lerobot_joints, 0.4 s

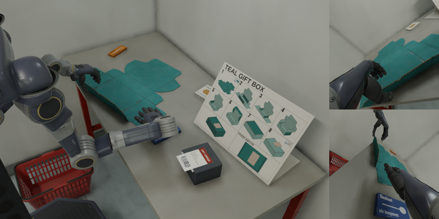R joints -8 20 30 76 42 -96 -90, 473 -141 831, 7 25 -97, 28 93 26, 27, tips 55 104 74, 26 139 103, 4 153 102, -17 145 97, -40 123 85. L joints 5 -17 -3 124 -5 -57 5, 411 215 900, 22 3 -98, -97 -11 -22, 52, tips 15 -10 124, 21 -77 126, 4 -77 125, -12 -78 121, -28 -80 109. Torso joints 633. Base. Camera -60 -914 1774, 47 59 -66, 78 -62 0
{"right_j1.pos": -7.7, "right_j2.pos": 20.0, "right_j3.pos": 30.1, "right_j4.pos": 76.0, "right_j5.pos": 42.1, "right_j6.pos": -95.9, "right_j7.pos": -90.4, "right_grip.pos": 28, "right_thumb_x.pos": 55.0, "right_thumb_y.pos": 103.8, "right_thumb_z.pos": 74.2, "right_index_x.pos": 26.2, "right_index_y.pos": 138.7, "right_index_z.pos": 102.7, "right_middle_x.pos": 4.3, "right_middle_y.pos": 153.4, "right_middle_z.pos": 102.3, "right_ring_x.pos": -17.4, "right_ring_y.pos": 145.1, "right_ring_z.pos": 97.4, "right_little_x.pos": -40.1, "right_little_y.pos": 123.2, "right_little_z.pos": 85.1, "left_j1.pos": 4.6, "left_j2.pos": -17.5, "left_j3.pos": -3.0, "left_j4.pos": 123.8, "left_j5.pos": -5.1, "left_j6.pos": -56.7, "left_j7.pos": 5.2, "left_grip.pos": 54, "left_thumb_x.pos": 15.4, "left_thumb_y.pos": -10.2, "left_thumb_z.pos": 124.4, "left_index_x.pos": 21.0, "left_index_y.pos": -77.4, "left_index_z.pos": 125.5, "left_middle_x.pos": 4.0, "left_middle_y.pos": -77.3, "left_middle_z.pos": 125.1, "left_ring_x.pos": -12.4, "left_ring_y.pos": -77.9, "left_ring_z.pos": 121.4, "left_little_x.pos": -27.5, "left_little_y.pos": -79.6, "left_little_z.pos": 109.2, "t1.pos": 633.1, "forward.pos": 0.0, "left.pos": 0.0, "turn_left.pos": 0.0}

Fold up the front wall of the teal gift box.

{"right_j1.pos": -7.8, "right_j2.pos": 19.9, "right_j3.pos": 30.2, "right_j4.pos": 76.0, "right_j5.pos": 42.1, "right_j6.pos": -95.9, "right_j7.pos": -90.4, "right_grip.pos": 29, "right_thumb_x.pos": 54.9, "right_thumb_y.pos": 103.8, "right_thumb_z.pos": 74.2, "right_index_x.pos": 26.3, "right_index_y.pos": 143.4, "right_index_z.pos": 97.0, "right_middle_x.pos": 4.3, "right_middle_y.pos": 153.4, "right_middle_z.pos": 102.4, "right_ring_x.pos": -17.6, "right_ring_y.pos": 145.3, "right_ring_z.pos": 97.2, "right_little_x.pos": -40.1, "right_little_y.pos": 123.2, "right_little_z.pos": 84.7, "left_j1.pos": 4.7, "left_j2.pos": -18.0, "left_j3.pos": -3.1, "left_j4.pos": 120.9, "left_j5.pos": -5.7, "left_j6.pos": -53.3, "left_j7.pos": 6.1, "left_grip.pos": 36, "left_thumb_x.pos": 15.6, "left_thumb_y.pos": -29.4, "left_thumb_z.pos": 122.2, "left_index_x.pos": 21.0, "left_index_y.pos": -69.2, "left_index_z.pos": 124.2, "left_middle_x.pos": 4.0, "left_middle_y.pos": -73.3, "left_middle_z.pos": 123.9, "left_ring_x.pos": -12.5, "left_ring_y.pos": -77.8, "left_ring_z.pos": 121.4, "left_little_x.pos": -27.5, "left_little_y.pos": -79.3, "left_little_z.pos": 109.2, "t1.pos": 633.1, "forward.pos": 0.1, "left.pos": 0.0, "turn_left.pos": 0.0}
